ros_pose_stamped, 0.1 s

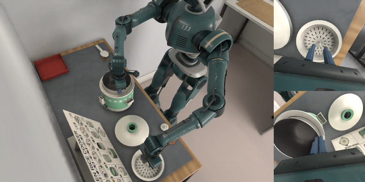R 517 78 202, -1 -3 -100, 26 96 -3, 3. L 552 441 64, 0 0 -100, 0 100 0, 28. Base. Camera 806 659 1046, -35 -50 -79, -86 52 5
right_pose: {position: {x: 0.5169, y: 0.0780, z: 0.2015}, orientation: {x: -0.133, y: -0.991, z: 0.015, w: 0.003}}
right_gripper: {position: 0.0031}
left_pose: {position: {x: 0.5523, y: 0.4409, z: 0.0638}, orientation: {x: -0.002, y: -1.000, z: -0.001, w: 0.002}}
left_gripper: {position: 0.0283}
base: {forward: 0.0000, left: 0.0000, turn_left: 0.000}

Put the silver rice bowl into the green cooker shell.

right_pose: {position: {x: 0.5169, y: 0.0781, z: 0.1935}, orientation: {x: -0.133, y: -0.991, z: 0.017, w: 0.004}}
right_gripper: {position: 0.0001}
left_pose: {position: {x: 0.5523, y: 0.4411, z: 0.0643}, orientation: {x: -0.001, y: -1.000, z: -0.002, w: 0.002}}
